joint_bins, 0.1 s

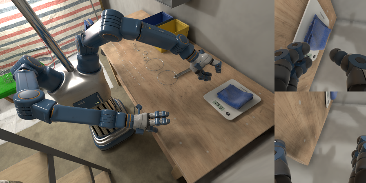R joints -6 82 40 65 134 3 158, 633 290 87, 48 82 -32, 16 28 95, 115, tips 0 -71 116, 15 71 117, -15 70 117. L joints 5 51 -66 81 -66 -31 -88, 561 647 130, 69 46 -56, 40 40 82, 30, tips 0 27 116, 15 -26 117, -15 -26 117. Torso joints 165. Camera 825 170 642, -58 18 -80, 47 87 -14

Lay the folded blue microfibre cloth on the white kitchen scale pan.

128 128 128 128 128 128 128 255 128 128 128 128 128 128 128 128 128 125 131 124 128 129 131 118 67 128 128 128 128 128 128 128 128 128 128
